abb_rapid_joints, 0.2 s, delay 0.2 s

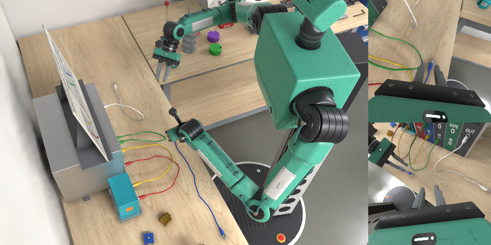R joints -2 60 -6 123 78 -65 -28, 478 -310 177, 34 53 -78, 84 -54 -1, 25. L joints 16 10 -49 108 28 -71 -13, 458 -103 60, 25 -59 -77, -92 -39 0, 25. Torso joints 779. Base. Camera 611 823 1327, -13 -60 -79, -99 17 4
T_ROB_R: MoveAbsJ [-1.8,60.2,-6.0,123.1,78.4,-64.7,-28.2], vmax, fine, tool0;
T_ROB_R: g_MoveTo 24.6;
T_ROB_L: MoveAbsJ [15.6,9.9,-48.8,108.1,28.3,-71.0,-13.3], vmax, fine, tool0;
T_ROB_L: g_MoveTo 25.2;
Set_torso [779.0];
Set_base [0.0,0.0,0.0];

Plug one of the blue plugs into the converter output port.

T_ROB_R: MoveAbsJ [-2.0,60.2,-5.9,123.1,78.4,-64.6,-28.2], vmax, fine, tool0;
T_ROB_L: MoveAbsJ [18.0,10.8,-50.4,104.1,35.4,-68.6,-21.2], vmax, fine, tool0;
Set_base [0.1,0.0,0.0];
